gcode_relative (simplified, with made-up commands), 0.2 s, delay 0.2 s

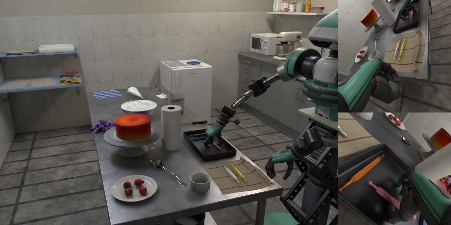R 530 -232 843, 1 0 -100, 99 15 1, 31, tips 15 15 109, 16 78 109, 7 44 74, -10 40 66, -21 39 59. L 468 256 938, 1 0 -100, -60 80 0, 30, tips 15 -24 124, 21 -69 125, 4 -69 125, -13 -70 122, -27 -72 109. Base. Camera 1200 1125 1594, -28 -90 -34, -95 30 -1

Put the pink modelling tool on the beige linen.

T1 G91 G1 X0.0 Y0.0 Z0.0 A0.0 B0.0 C0.0 S28.6
T1 M100 (thumb) 1.1 -1.1 -0.7
T1 M100 (index) 0.4 2.0 -0.9
T1 M100 (middle) -0.2 0.0 1.3
T1 M100 (little) -1.1 0.0 0.8
T2 G91 G1 X0.0 Y0.0 Z0.0 A0.0 B0.0 C0.0 S29.9
